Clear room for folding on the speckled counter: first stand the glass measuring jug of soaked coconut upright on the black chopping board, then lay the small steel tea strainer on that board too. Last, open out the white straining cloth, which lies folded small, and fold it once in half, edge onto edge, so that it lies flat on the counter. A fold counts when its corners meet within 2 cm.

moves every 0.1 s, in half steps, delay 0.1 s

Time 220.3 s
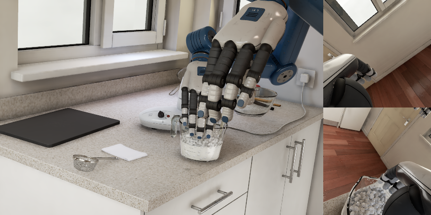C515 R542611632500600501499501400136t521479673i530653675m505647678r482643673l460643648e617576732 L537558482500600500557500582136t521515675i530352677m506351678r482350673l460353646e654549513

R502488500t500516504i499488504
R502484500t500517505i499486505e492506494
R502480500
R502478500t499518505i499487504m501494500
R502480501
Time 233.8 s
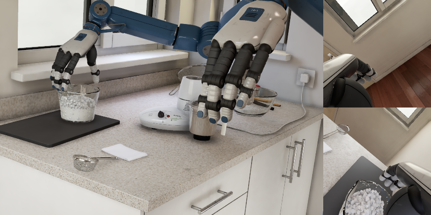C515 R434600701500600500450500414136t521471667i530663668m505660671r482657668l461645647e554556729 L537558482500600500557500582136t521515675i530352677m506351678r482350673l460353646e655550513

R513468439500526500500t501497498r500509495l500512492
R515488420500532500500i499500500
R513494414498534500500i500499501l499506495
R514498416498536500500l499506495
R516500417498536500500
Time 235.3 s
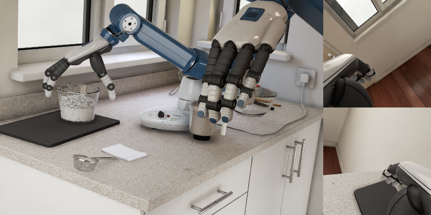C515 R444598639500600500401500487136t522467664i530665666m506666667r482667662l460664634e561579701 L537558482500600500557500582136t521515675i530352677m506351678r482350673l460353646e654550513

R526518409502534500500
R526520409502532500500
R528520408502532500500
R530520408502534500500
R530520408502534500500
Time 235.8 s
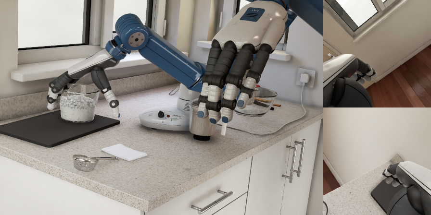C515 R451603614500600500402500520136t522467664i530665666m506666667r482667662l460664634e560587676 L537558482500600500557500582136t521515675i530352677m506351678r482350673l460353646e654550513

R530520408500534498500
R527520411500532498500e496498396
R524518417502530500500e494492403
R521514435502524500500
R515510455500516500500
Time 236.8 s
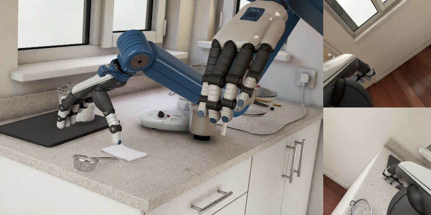C515 R459611584500600500418500557136t522467664i530665666m506666667r482667662l460664634e561587642 L537558482500600500557500582136t521515675i530352677m506351678r482350673l460353646e654550513

Rt500501502i500498502m500499501r500498500
R502496500t503506505i501493506m501495504r499473504l500488509
R502496500t503512508i503487509m502489508r501415488l504446518
Rt500514508i503485508m502486509r503401451l508404493
Rt499511506i502490505m502488507r503433433l509412447
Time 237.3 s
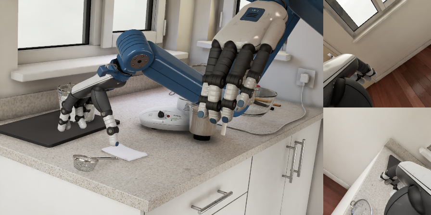C515 R459611584501600500418500557136t524476671i533656674m508658673r483598658l462622652e561587641 L537558482500600500557500582136t521515675i530352677m506351678r482350673l460353646e654550513

Rt498506503m501494503r502480454l507457436
Rr501497485l501493462
Rr501500497l500501489
R502500501t499504501i500496501m500498500r501500494l501501497
R502512501t499507502i500492501m500494500r500500494
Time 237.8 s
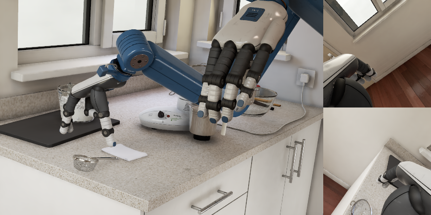C515 R459611584500600500418500557136t522484675i534648677m509650678r486557599l470555586e561587641 L537558482500600500557500582136t521515675i530352677m506351678r482350673l460353646e654550513

R502526500t500509501i500490500m500491500l500500499
R501534498t500510501i500491500m500490500
R500536498t500509500i500491500m500490500
R500538500i500491500m500490500
R500536500i500490500m500490500
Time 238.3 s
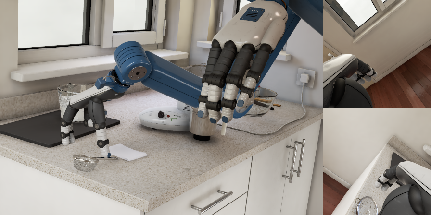C515 R458619583501600500418501557112t521500679i534632678m509635678r486557594l469555585e563588641 L537558482500600500557500582136t521515675i530352677m506351678r482350673l460353646e654550513

R500532500t500502498i500490500m500490500
R500526500t500506499i500495500m500490500
R502514501t500509500i500496500m500495500
Rt500506500m500496500
Rt500506500i500498500
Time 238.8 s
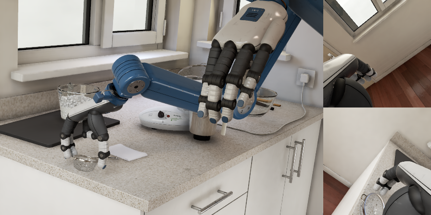C515 R458627583501600500418501557092t521508677i533621678m509621678r486557594l469555585e565589642 L537558482500600500557500582136t521515675i530352677m506351678r482350673l460353646e654550513

Rt500505500
Rt500503500i500498500m500498500
Rt500508500i500495500m500495499r500501497l501501497
Rt500503500i500497500m500497500r500501500l501500500
Rt500505500i500495500m500495500r500500501
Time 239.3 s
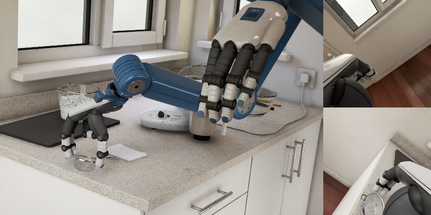C515 R458627583500600500418500557079t521516677i533616678m509616677r486557592l470556583e565589642 L537558482500600500557500582136t521515675i530352677m506351678r482350673l460353646e654550513

Rt500506500i500493500m500493500
Rt500509500i500491500m500491500
Rt500510500i500490500m500490500
Rt500510500i500490500m500490500
Rt500501500i500500499m501500500
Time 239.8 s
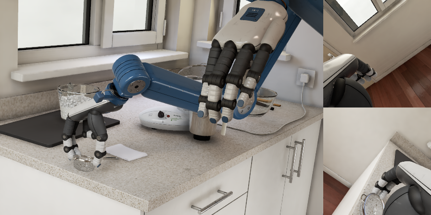C515 R458626583500600500418500557060t522524677i534605678m509606678r486557594l470555585e565589642 L537558482500600500557500582136t521515675i530352677m506351678r482350673l460353646e654550513

Rt500506499i500500499m500499499r500500497l500500498
Rt501512498i499498499m500497498r500500496l501500496
Ri499495499m500494498r500500496
Rt500512498i499493499m500492498r500500496l501501496
Rr500500496l501501496
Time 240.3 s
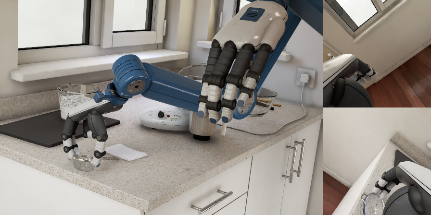C515 R458627583500600500418500557059t522526676i533606677m509607678r486557590l470556581e565589642 L537558482500600500557500582136t521515675i530352677m506351678r482350673l460353646e654550513

Rr500501496
Ri500494500r500501496l500501497
hold
R503492503r499501496l500501497
R500480508
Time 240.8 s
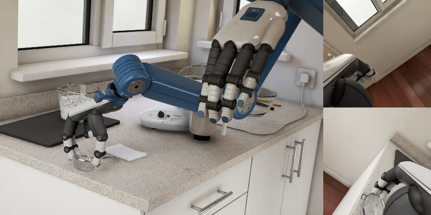C515 R458626583500600500418500557059t522526676i534604678m509606678r486558584l470558575e565589642 L537558482500600500557500582136t521515675i530352677m506351678r482350673l460353646e654550513

R497470511r500501497l500501498e483492504
R493462514
R496464516r500502498l500501499
R497470511
R500480508
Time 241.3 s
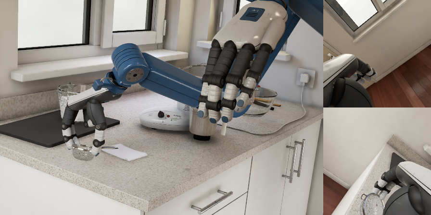C515 R456620586500600500418500557059t522526676i534604678m509606678r486559580l469559573e562588644 L537558482500600500557500582136t521515675i530352677m506351678r482350673l460353646e654550513

Rr499502499
hold
R502496500
hold
hold
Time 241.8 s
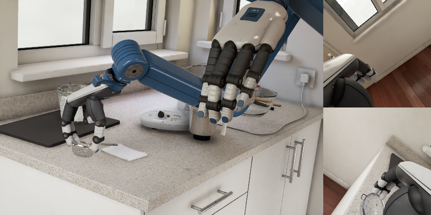C515 R456618587500600500418500557059t522526676i534604678m509606678r485561579l469559572e562588644 L537558482500600500557500582136t521515675i530352677m506351678r482350673l460353646e654550513

R492496517
R478496536
R463494557
R453492568
R445492578
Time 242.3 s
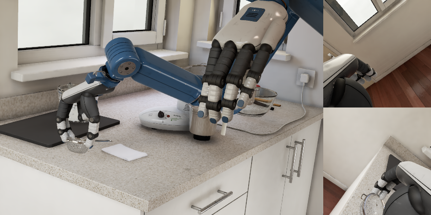C515 R449617595501600500418500557059t522526676i534604678m509606678r485561579l469559572e560587648 L537558482500600500557500582136t521515675i530352677m506351678r482350673l460353646e654550513

R441492583e465482540
R441490583e463480542
R443490583
R443490583
R443492585
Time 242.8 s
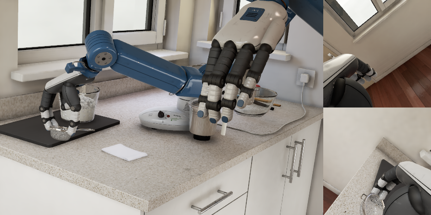C515 R433616617501600500418501557059t522526676i534604678m509606678r485561579l469559572e552583659 L537558482500600500557500582136t521515675i530352677m506351678r482350673l460353646e654550513

R441494585
R441496585
R443498583e467472533
R449500577
R459502564
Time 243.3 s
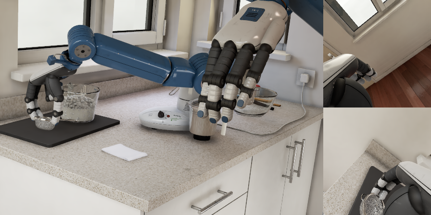C515 R416616639502600500418502557059t522526676i534604678m509606678r485561579l469559572e544577668 L537558482500600500557500582136t521515675i530352677m506351678r482350673l460353646e654550513

R469508547
R484518525
R496526509t501512499i499494499
R502526501
R504520501
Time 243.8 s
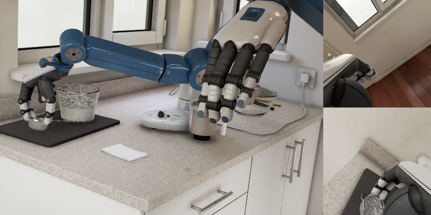C515 R410621648501600500418501557059t522525677i534604678m509606678r485561579l469559572e540574672 L537558482500600500557500582136t521515675i530352677m506351678r482350673l460353646e655550513

R504508499
R504500499
R504496501500500502500
hold
Rt501509499i499496499m500495499
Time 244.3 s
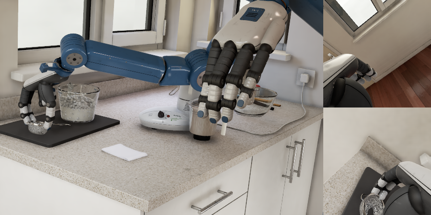C515 R410624648500600500418500557059t522525677i534604678m509606678r485561579l469559572e541575672 L537558482500600500557500582136t521515675i530352677m506351678r482350673l460353646e655550513

Rt500503500i500499500m500498500
Rt500499500i500501500m500501500
hold
Rt500499500i500501500m500501500
Ri500501500m500501500
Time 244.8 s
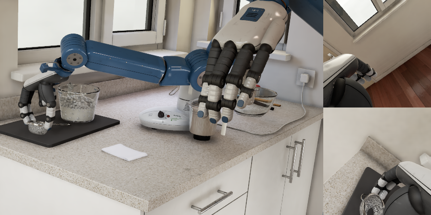C515 R410624648500600500418500557062t522523677i534606678m509608678r485561579l469559572e541575672 L537558482500600500557500582136t521515675i530352677m506351678r482350673l460353646e655550513

Rt500497500i500503500m500503500
Rt500494500i500508500m500506500r500498503l501498503
Rt500492500i500511500m500509500r500499505l501497504
Rt499494500r501496506l501498508
Rr500498508l501499506
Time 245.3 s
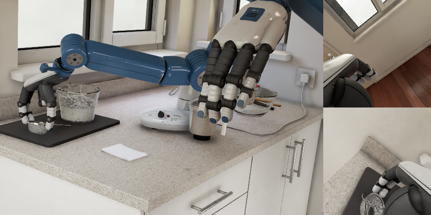C515 R410624648500600500418500557075t522518677i534614678m509614678r486559582l469557575e541575672 L537558482500600500557500582136t521515675i530352677m506351678r482350673l460353646e655550513

Rr500500505l501499505
Rr500500506l501499503
Rr500500503l500500503
Rr500500503l500500502
hold
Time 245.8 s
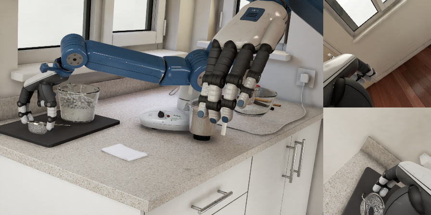C515 R410624648500600500418500557082t521514677i534618678m509618678r486557592l470556584e541575672 L537558482500600500557500582136t521515675i530352677m506351678r482350673l460353646e655550513

hold
hold
hold
hold
hold
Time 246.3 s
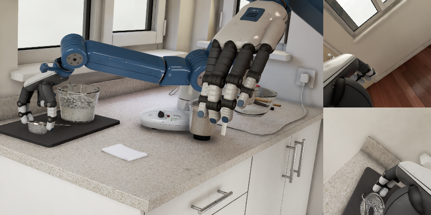C515 R410624648500600500418500557082t521514677i534618678m509618678r486558593l470555585e541575672 L537558482500600500557500582136t521515675i530352677m506351678r482350673l460353646e655550513

R504490499 L504492501
R504476499e490476494 L504480501e494478501
R502460501e490458494 L502462501e494460501
R503448503e490448494 L504450501e492450502
R504448501e492452492 L504448501e492450502
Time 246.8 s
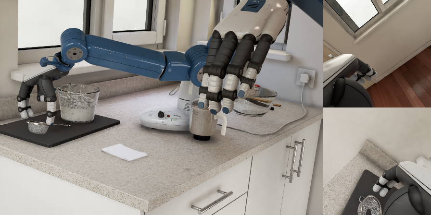C515 R410618648500600500418500557082t521514677i534618678m509618678r486558593l470555585e541571672 L537552482500600500557500582136t521515675i530352677m506351678r482350673l460353646e654546513

R504452501e492452492 L504452501e492452502
R504464499e494454491 L502464501e497456503
R502482500e494470491
L504496499
hold
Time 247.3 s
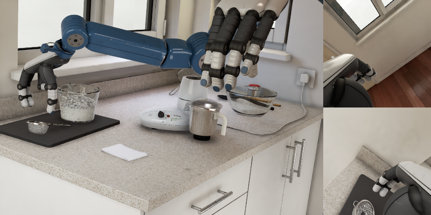C515 R410609648500600500418500557082t521514677i534618678m509618678r486558593l470555585e541561672 L537544482500600500557500582136t521515675i530352677m506351678r482350673l460353646e655536513

hold
hold
R528496495500494500500t500501500i499498500m500499500 L505496503
R552498487500486500500t500505500i499495500m500495500
R579502480500478502500t500508500i500492500m500492500
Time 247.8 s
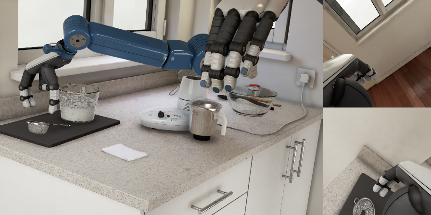C515 R411610647500600500417500556082t521514677i534617678m509618678r486558593l470555585e543562673 L537544482500600500557500582136t521515675i530352677m506351678r482350673l460353646e655536513

R596504473500472502500t500510500i500490500m500490500
R608508471500468500500t500510500i500490500m500490500
R610508468500468498500t500509500i500495500m500495500e573528552
R611510468498468499500t500503500i500496500m500496500e572522554
R612510470498466499500t500499500i500499500m500499500
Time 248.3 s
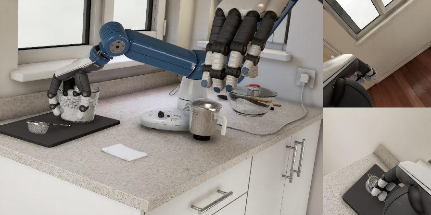C515 R439611639497600501405497531053t521529677i534604678m509604678r486558593l470555585e563572686 L537544482500600500557500582136t521515675i530352677m506351678r482350673l460353646e655536513

R610510470500466498500t500503499i500497499m500497499r500500499l501500499
R608510469500468498500t500502500i500499500m500499500r500499500l501500500
R601518468500472498500t500503499i500499500m500499500
R592528471498476499500t499500500i500501500m500501500e552502534
R582538473497480497500t500499500i500501500
